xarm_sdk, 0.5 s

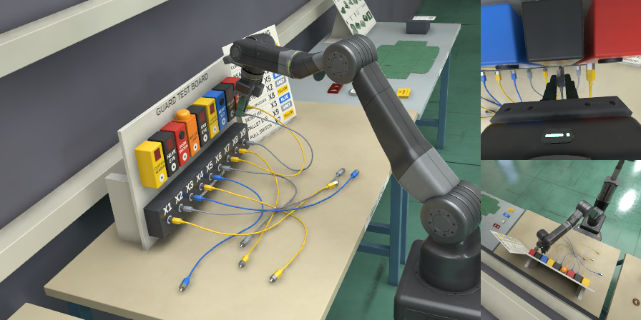R 733 -279 215, 37 1 -93, 2 -100 0, 15. Base. Camera -36 1201 914, 42 -78 -46, -90 -42 -10
arm.set_servo_cartesian([733.3, -279.3, 215.4, -179.9, -21.6, 1.1])
arm.set_gripper_position(119)
base.move(0.0, 0.0, 0.0)

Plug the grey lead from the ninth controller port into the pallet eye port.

arm.set_servo_cartesian([748.3, -279.6, 216.1, -179.9, -21.8, 1.1])
arm.set_gripper_position(3)
base.move(-0.1, 0.1, 0.0)
